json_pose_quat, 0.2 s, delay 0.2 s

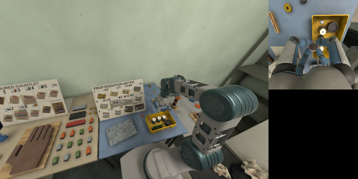R 379 -165 125, 1 -1 -100, -71 70 -1, 30, tips 0 -24 157, 25 0 158, 0 25 157, -24 0 158. Base. Camera 20 142 724, 71 -19 -68, -25 -97 0
{"arm": {"position": [0.379, -0.165, 0.125], "rotation": [0.003, -0.386, 0.922, -0.004], "gripper": 0.030, "thumb": [0.000, -0.024, 0.157], "index": [0.025, 0.000, 0.158], "middle": [0.000, 0.025, 0.157], "ring": [-0.024, 0.000, 0.158]}, "base": [0.000, 0.000, 0.000]}

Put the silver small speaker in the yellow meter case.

{"arm": {"position": [0.295, -0.193, 0.116], "rotation": [0.002, -0.377, 0.926, -0.001], "gripper": 0.015, "thumb": [0.000, -0.016, 0.154], "index": [0.013, 0.000, 0.152], "middle": [0.000, 0.014, 0.152], "ring": [-0.012, 0.000, 0.152]}}
